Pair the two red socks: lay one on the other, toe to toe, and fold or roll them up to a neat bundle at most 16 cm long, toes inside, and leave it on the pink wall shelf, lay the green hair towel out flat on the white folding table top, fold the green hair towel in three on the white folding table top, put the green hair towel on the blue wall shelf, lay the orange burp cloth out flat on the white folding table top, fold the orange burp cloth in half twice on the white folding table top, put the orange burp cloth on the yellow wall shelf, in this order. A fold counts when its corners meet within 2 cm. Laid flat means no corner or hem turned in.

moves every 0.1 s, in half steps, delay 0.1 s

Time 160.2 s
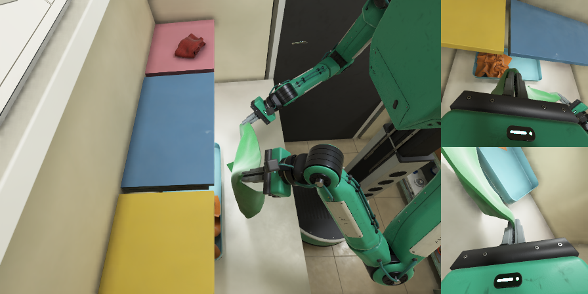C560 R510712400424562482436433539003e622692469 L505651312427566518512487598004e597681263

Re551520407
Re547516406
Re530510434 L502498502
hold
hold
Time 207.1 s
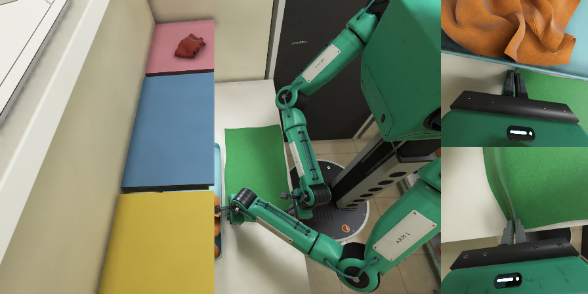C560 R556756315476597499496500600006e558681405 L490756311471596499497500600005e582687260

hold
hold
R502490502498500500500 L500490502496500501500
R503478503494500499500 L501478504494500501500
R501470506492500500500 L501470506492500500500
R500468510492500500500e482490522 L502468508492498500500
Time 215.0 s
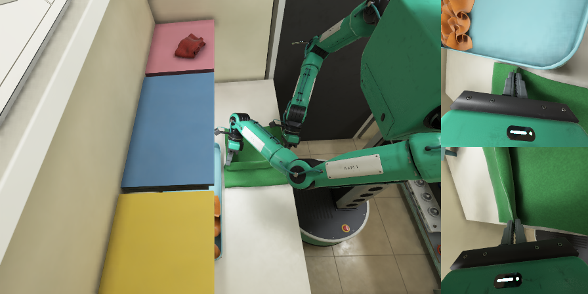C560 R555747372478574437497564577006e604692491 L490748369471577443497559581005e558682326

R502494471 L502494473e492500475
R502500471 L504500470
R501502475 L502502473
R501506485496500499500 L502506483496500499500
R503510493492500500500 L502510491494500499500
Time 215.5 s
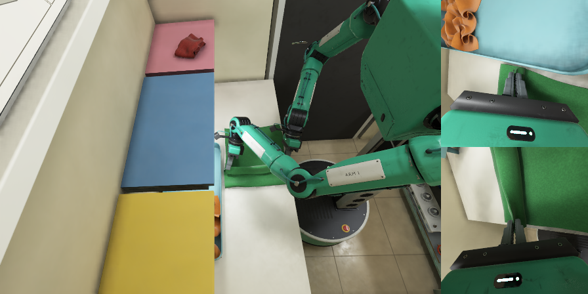C560 R555747365478574437497565576006e603696486 L490747362471577443497559581005e557683319

R502518502490500500500 L502514502494500499500
R503522503490500500500 L503520503494500499500
R502526508490500500500 L502524508494500499500
R500528510492500500500 L502526510494500501500
R500518508 L501516506
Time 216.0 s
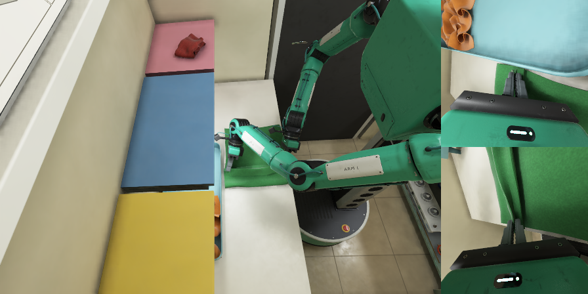C560 R555753366478568430498571570006e604695487 L490753363472574438497564577005e558683325

R500504502498500500500 L502506502
hold
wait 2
R502500500
L503498497
L503498495
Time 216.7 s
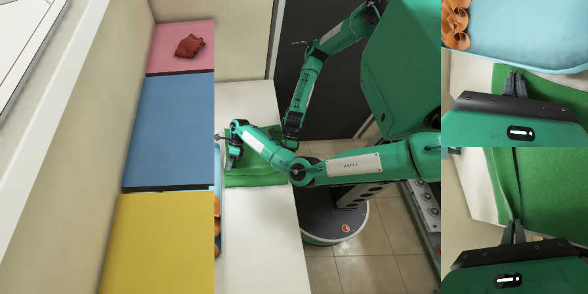C560 R555754367478567429498572569006e604694488 L490754364471573438497564577004e558683328

hold
hold
hold
R502484500502500500500 L500484500502500500500
R502470502506500501500 L501470504504500501500
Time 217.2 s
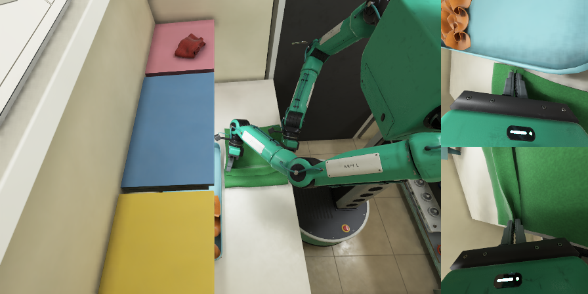C560 R555754367479568429498572569006e604694488 L490754364472573438497564577005e558683328

R503462503506500501500 L501462504506500501500
R504462501506500501500 L502462502506500501500
R504460499506500501500 L500460500506500501500
R503460497506500501500e486496501 L502460498506500501500
R500458492508500500500 L500458492508500500500
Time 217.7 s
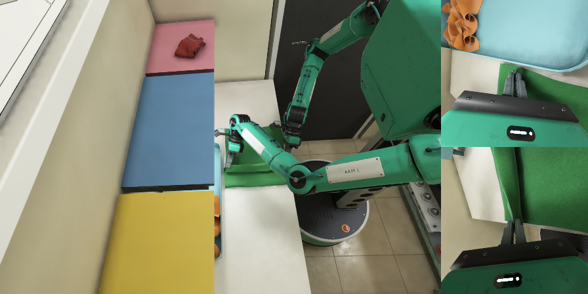C560 R556745368478571433498568573006e604694489 L490745365471576442497560580005e557683322

R500456484508500500500 L501456485508500500500e487494462
R502460473510500500500 L501460475508500500500
R503468467510500500500 L503468467508500500500
R503482456511498502500 L503482458510500500500
R504494452510500500500 L502494452510498500500
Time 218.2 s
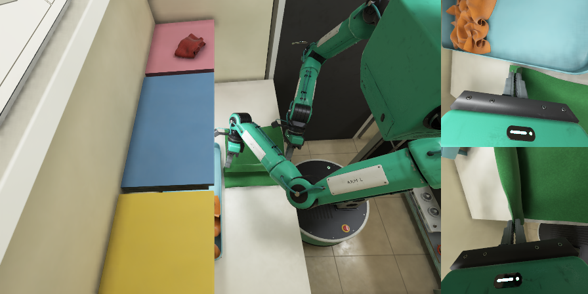C560 R555735363478576439498562579006e600696484 L490736360471580448497553585005e555682311

R502500454510500500500 L502500452510498500500
R502502463508500500500 L502502463508500500500
R502506483500500502500 L502506483500500500500
R503512505492500500500 L501512506492500500500
R502518526488500501500 L502516526488500501500
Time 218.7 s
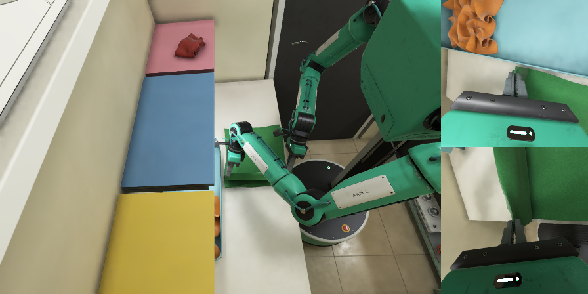C560 R556736354478579443497558581006e597701473 L490737351471583452497549587005e558684300

R502520534488500501500 L503518532486500501500
R501524533487500499500 L503522532486500501500
R502524526487500499500 L502524528488500501500
R501526522490500500500 L501524522490500500500
R502524518492500502500e504484526 L502522518490500500500
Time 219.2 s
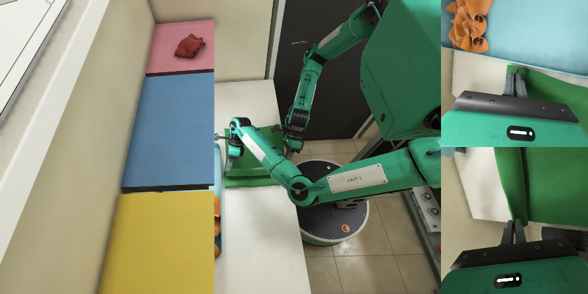C560 R555742362479573435498566575006e602697483 L490743359471577442496559581004e557684313

R503524516494500499500 L502522516492500500500
R503524516494500499500 L501524514492502500500
R503524514494500499500 L501524514492502500500
R503526512494500501500 L503524512490500500500
R502526510494500501500 L502526510490500500500
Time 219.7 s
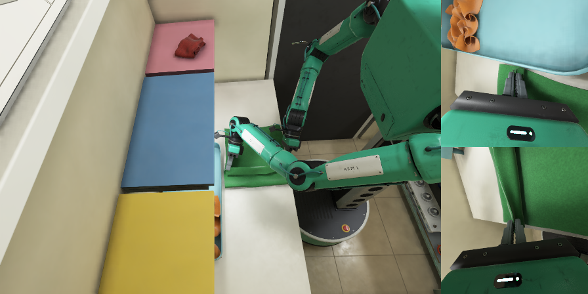C560 R555749366479569430498571571006e603694488 L490749363472572436497566575004e557683325

R502526508494500499500 L501524506492500500500
R501514504 L501514504
L500504500498500500500
L502498498
hold
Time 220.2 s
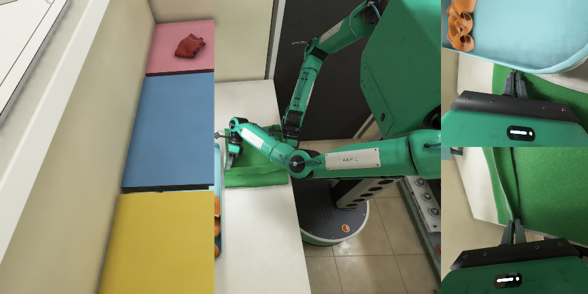C560 R555753368479566428498573568006e603693489 L490754365472568432497570571004e559681334

R502496500 L502494500
R502480500504500501500 L502480500504500501500
R502462498506500501500 L502460498508500500500
R503452493508500500500 L502452491510500500500e482498449
R503452493508500500500 L502452491510500500500
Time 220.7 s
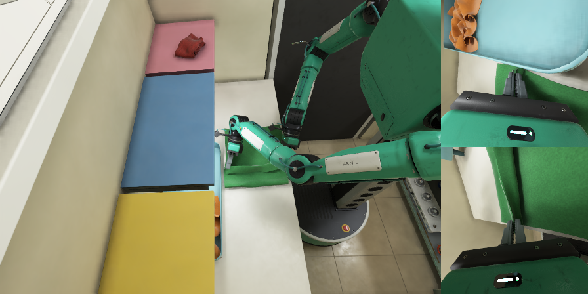C560 R555748368478568430498571570006e604693490 L490749365472571435497567574004e558682330

R502454491508500500500 L502454491509500502500
R502456491508500500500 L502456491511500502500
R503456485508500500500 L502458483510500500500
R501458475508500500500 L501458475512500499500
R500464465510500500500 L501464467515500501500
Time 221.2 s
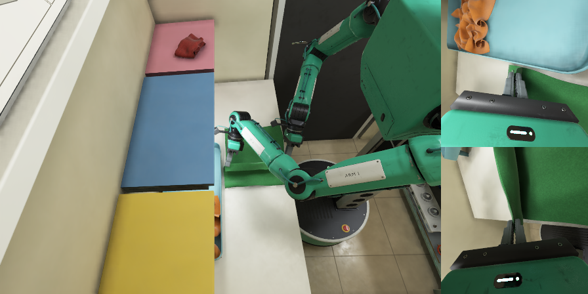C560 R555737366478573435498566575006e602694488 L490737362471576442497560580004e555682317

R501472459510500500500e469518454 L501474459515500501500
R504492452511500502500 L502492452512500499500
R503508448511500502500 L501508449510500500500
R504520452510500500500 L502520452510500500500
R502524463508500500500 L504526462508498500500
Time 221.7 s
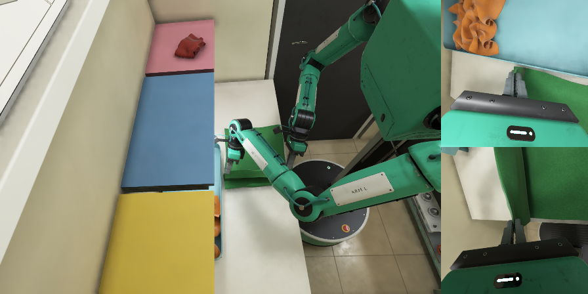C560 R555734354478579442497559581006e597700475 L490735351471582451497550586004e557683302

R502528483 L502528483502498502500
R503526503498500500500 L500524502494500501500
R502524518494500499500 L502522518490502500500
R502526526492500500500 L502522526490500500500e491494541
R502524528494500499500 L502522528490500500500
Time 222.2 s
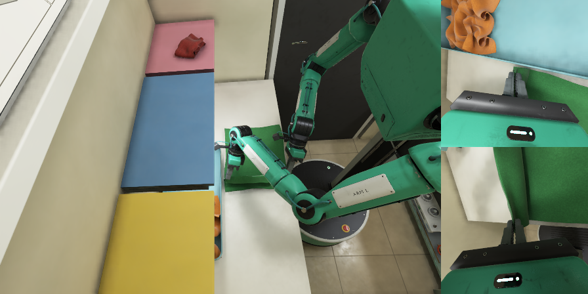C560 R555741353478579442498559581006e598702471 L490742350471581450497552585004e559685301

R502522528494500499500 L500522529490500500500
R501518531492500500500 L502520528492500500500
R501518533490500502500e505480542 L503518530492500500500
R501516533490500500500 L503516530492500500500
R503516530492500500500 L501514531492500500500
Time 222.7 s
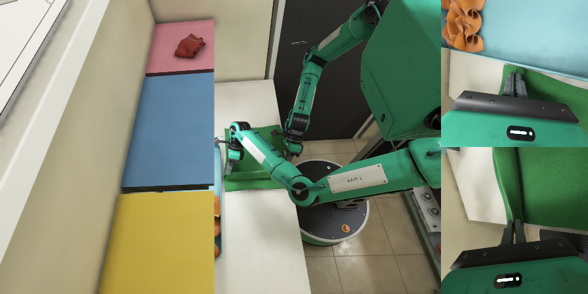C560 R555747361478574437497564577006e601698481 L490748358472577443497559581004e558684313

R501516524492500500500 L501514524492500500500
R502514518 L502514518492500502500
R503514516496500501500 L503512514494502501500
R503514512496500499500 L503512514494502499500
R502514510494500499500 L503510512494500499500
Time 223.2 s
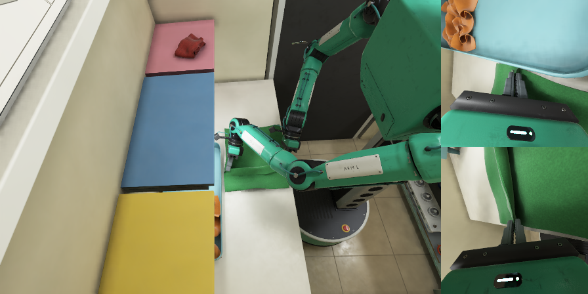C560 R555751367478571433498569573006e603695487 L490752363471573438497565576004e558683325

R501510506 L502508508494500501500
R503506503498500500500
hold
hold
hold
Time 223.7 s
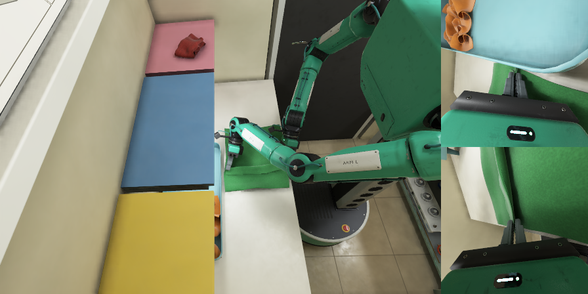C560 R555753368478569431498571571006e603694489 L490753365471570435497567574004e558682331

R502486498 L502488500
R502474500 L502476502
R500474500502500502500 L502474502
R502482500 L502482502
R502494502502500500500 L501492504
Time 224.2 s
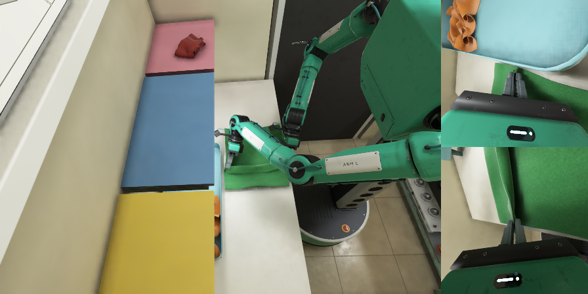C560 R555749368478569431498570571006e603693490 L490750366471571435497567574004e558682329

R501502506 L502500508
R502508508 L502506510
R502510510 L502508508
R503512505 L501510506500500500500
R503512503 L502510502
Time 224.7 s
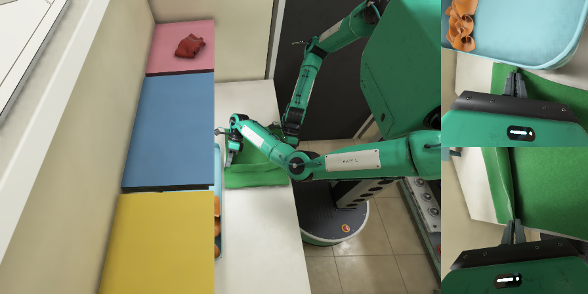C560 R555751371478570432498570572006e603692491 L490751368471570435497567574004e558681333

R502512500 L502512500
R502512500 L502510500
L502506500
R502502500
hold
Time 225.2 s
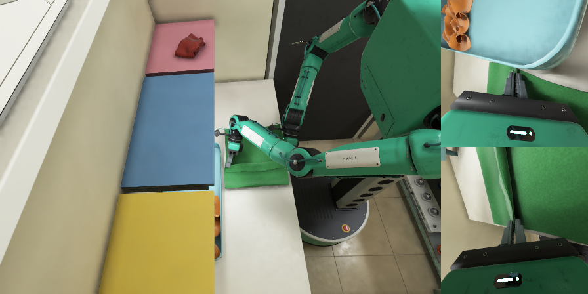C560 R555754371478570432498570572006e603693491 L490754369471570435497567574004e559681336

hold
hold
hold
L501498496
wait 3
R503494493508498500513 L503492493506500501514
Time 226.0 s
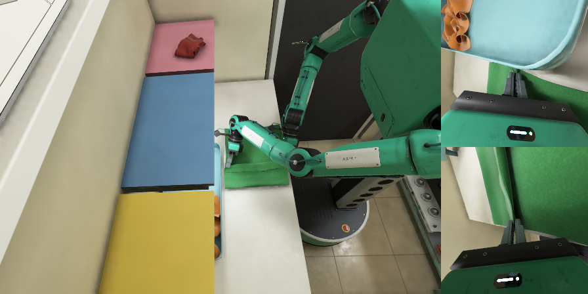C560 R555754371478570432498570572006e603693491 L490754368471570435497567574004e559681335

R502488491515498501531 L502488489512500499531
R502484489516500500500 L501488487515500501500
R503488493518500500518 L502490491515500501524
R502492498523500501500 L503492497518500500500
R500494502525500503518 L502494502525500501518e498506455
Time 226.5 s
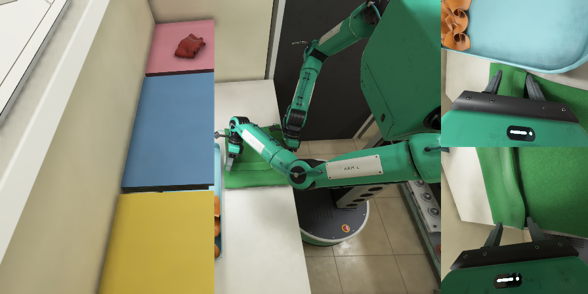C560 R555751370479578441497560580055e602695487 L490752367471577443497559581054e558683326

R501494504527500502500 L501494504527500500500
R501496506529500500517 L501494504527500500518
R502496508529500500500 L504496507527500500500
R501496512529500500518 L502498510527500502518
R501498514529500502500 L503498512527500502500
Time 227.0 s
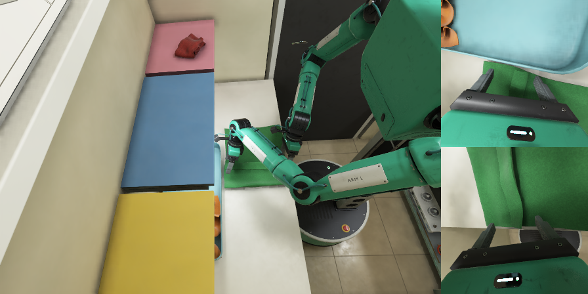C560 R555750372478590462496538592100e599697481 L490751368471588463497538592100e559686315

R502498516527500502500 L501498514525500501500
R502498510516500500500e481502488 L500498510516500500500
R503498503
hold
hold
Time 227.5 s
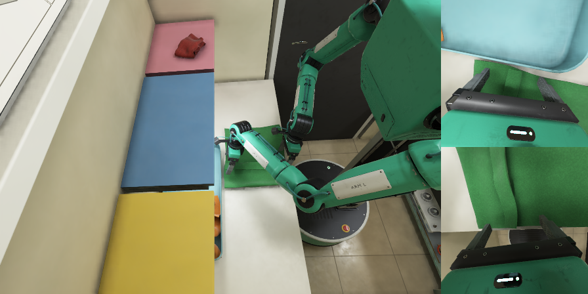C560 R555750374477594476496524597108e595698476 L490751371470592476496524597108e562688310

hold
hold
R500502498512500497496 L506500499512500497496
R498504498523502495492 L510504500523500493492
R497506497530502495500 L510508500529500492500
R497506497530500495496 L509508502531500491496
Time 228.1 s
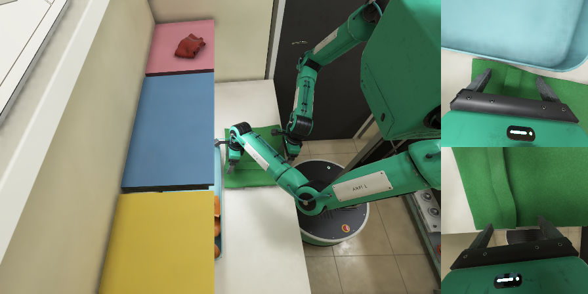C560 R555751375479596483497517599100e592699473 L490751371472594483497517599100e563690308

R498506498529500493500 L507508503529502492500
R500508500527502494500 L505506505527502492500
R501510504518502496500 L506510507517500494500
R502512508508500498500 L504512509
R503512514 L503510514
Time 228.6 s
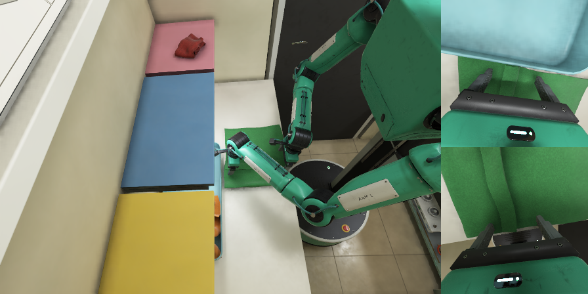C560 R554753374483598506498494600096e587701461 L492754372479598506498494600096e567693302

R503510514 L502508516
R502506516 L500504516
R500500518e498492519 L500500516e489492515
R500498520 L502498520
R501498522 L501498522
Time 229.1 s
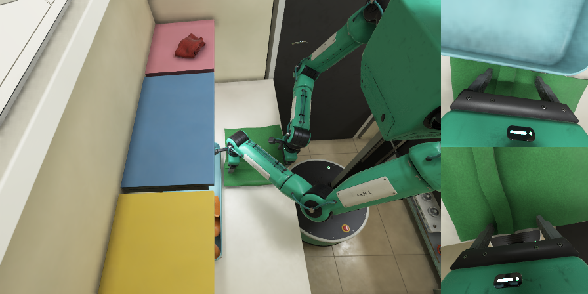C560 R554755378483598507498493600096e588701464 L491756376479598506498494600096e567692306

R503498522 L501498522
R503494522 L501494522
R502494520 L503492522
R502492520 L503490522
R501492522 L503492522
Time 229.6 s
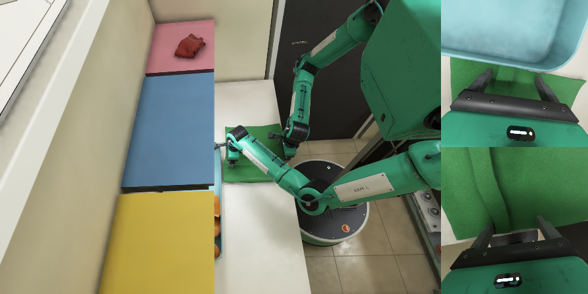C560 R554755384483598506498493600096e589699470 L491755382479598506498494600096e565691310

R502492526 L501492524
R502494526 L502492526
R502494526 L501492524
R499496525 L501496524
R501498524e499488523 L501496524
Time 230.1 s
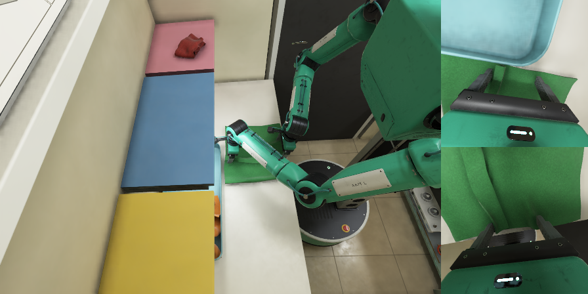C560 R554753391483598506498493600096e590697476 L491754388479598506498494600096e564690316

R501500524 L501498522
R501498522 L503498524
R501500522 L503500522
R502500520 L502500520
R503500512 L501498512
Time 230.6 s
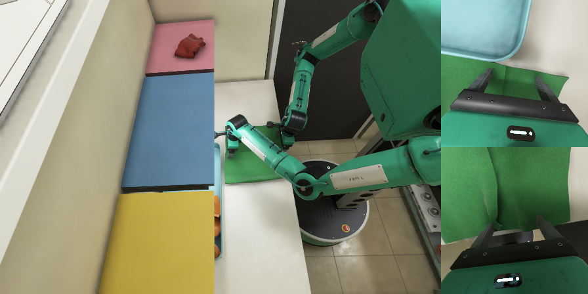C560 R553753397483598506498493600096e591694482 L491754395479598505498494600096e563689322

hold
hold
hold
hold
R502498500
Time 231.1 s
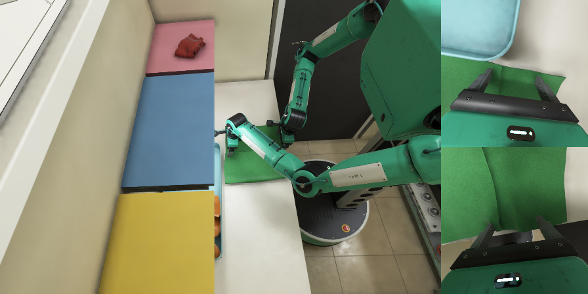C560 R554753399483598507498493600096e592694483 L491754396479598506498494600096e563688323

R502494502498500500492 L502492502500500500491
R505486503497500497500 L501486504497500503500
R507480505495500495484 L501478506495500505484
R505478505494500493500 L502478508493500506500
R505480505494500493492 L501478506493500506491
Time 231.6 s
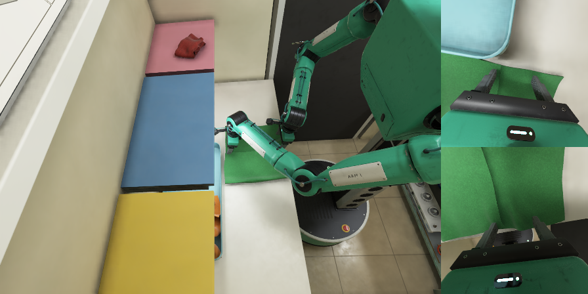C560 R554751399485599504498495600078e592693485 L491752397477597504498496600079e563688324

R505480505494500493500 L502478508495500505500
R507484503495500495500 L503482503495500503500
hold
hold
hold
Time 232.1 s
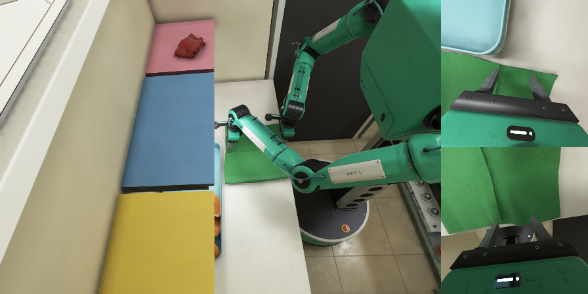C560 R555747401490599500498500600070e592691488 L491748399474597499498501600070e562687326

Re509506496
Re534522486
Re556536475
Re566540467
R502498498e567538460
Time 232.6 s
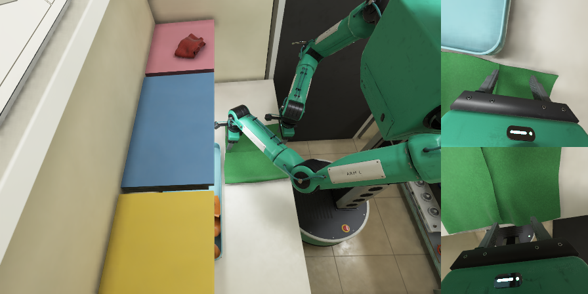C560 R555747401490600500498500600070e599695485 L491748399474597499498501600070e562687326

Re566538457
Re565536453
Re561530452
R502498500
hold
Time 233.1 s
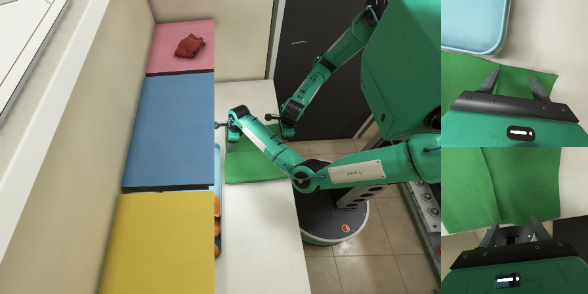C560 R555747401490600500498500600070e616704474 L491748399474597499498501600070e562686326

hold
hold
B500495500
B500482500
B500469500
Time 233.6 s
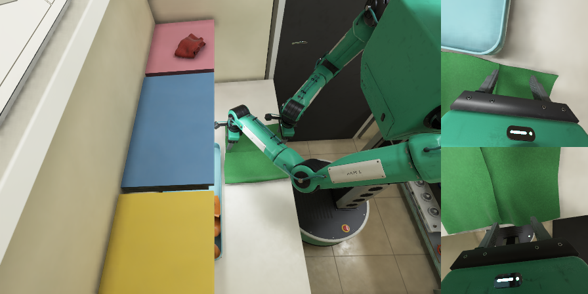C560 R555747401490599500498500600070e617704474 L491748399474597499498500600070e562686327

B500464500
B499471500
B499485500
L501496487
hold
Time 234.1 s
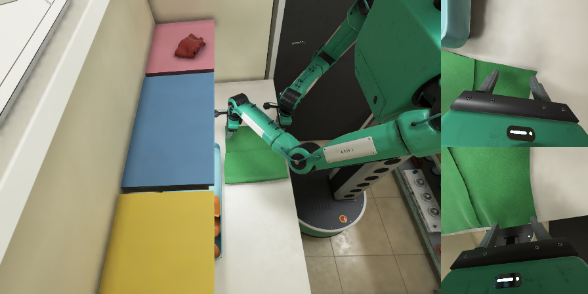C560 R555748417490599499498501600070e617704488 L491748416474597498498502600070e562686341

hold
hold
hold
hold
hold
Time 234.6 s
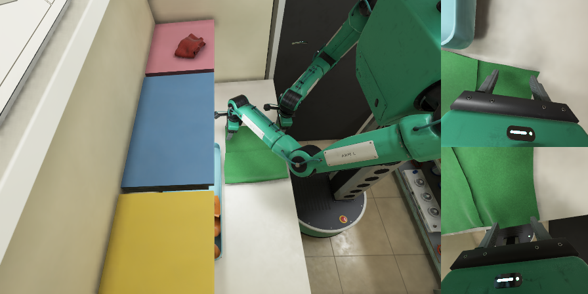C560 R555747415490599500498500600070e617704488 L491748413474597499498501600070e562686340

hold
hold
hold
Re513506487
Re535516465
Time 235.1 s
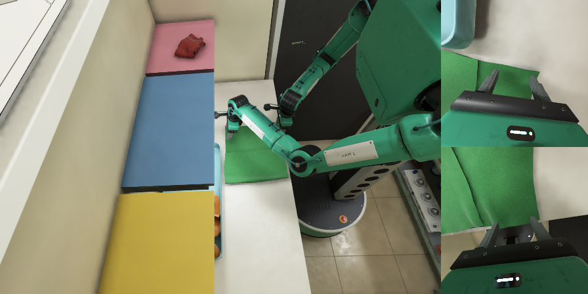C560 R555747415490599500498500600070e617704488 L491748413474597499498501600070e562686340

Re550522448
Re552522441
Re542516448
hold
hold
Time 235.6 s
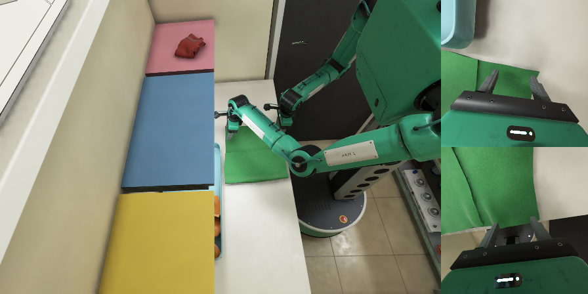C560 R555747415490600500498500600070e629709476 L491748413474597499498501600070e562686340

hold
R503504516500498500488 L502502516500502500489
R507508529500496500477 L503506532500504500478
R510512535500496500500 L503510540500506498500
R507512533500496502487 L504510536502506498488
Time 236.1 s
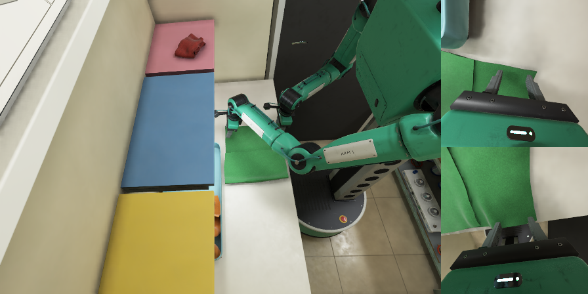C560 R555748418490600500496500600049e630708478 L491749416474597499499501600048e562685344

R506512525498496502500 L503510530502504500500
R505514521498496500496 L503512522502504500496
R503516516500498500500 L502514518
R501516514 L501514514500502500500e490482521
R502510508 L502508508e483480508
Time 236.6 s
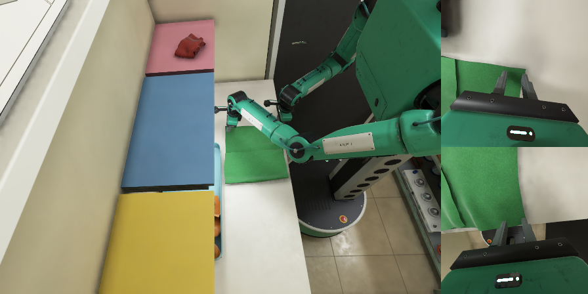C560 R556752425490599499493501600032e633705485 L491752424476597501503500600032e562682352

L500500500e481480498
R502498498500498500496 L502498498502500500496e480482494
R502504500 L502502500
R501512506 L503510503500500500500e490486510
R503512505 L503510505
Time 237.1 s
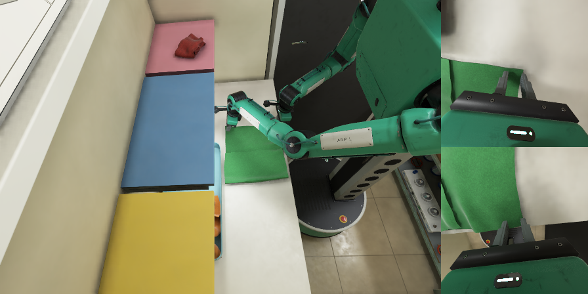C560 R556754426490599499492500600028e634705486 L491754425476597501503500600028e558678352

hold
hold
hold
R502506498 L503504497
R500514500 L502510500
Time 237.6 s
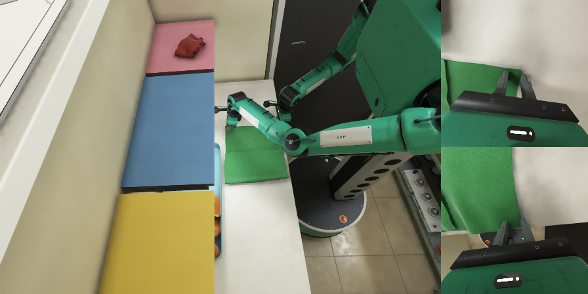C560 R556756427490599499492500600028e634705486 L491756426476597501503500600028e557677353

R502514500 L502510500
R502508498 L502506500
hold
hold
R502504498500500500494 L502500498500500500494
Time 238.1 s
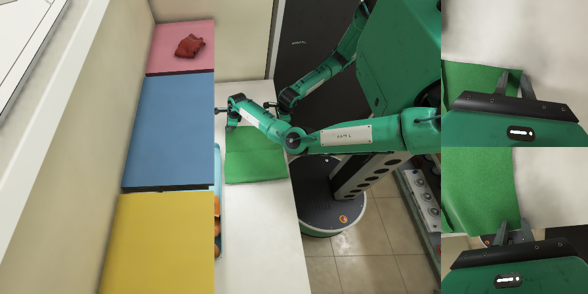C560 R556758427490599499492500600028e634705486 L491758426476597501504500600028e558677354

hold
hold
hold
R502504500500502500495 L502500498500500500496
L503500495
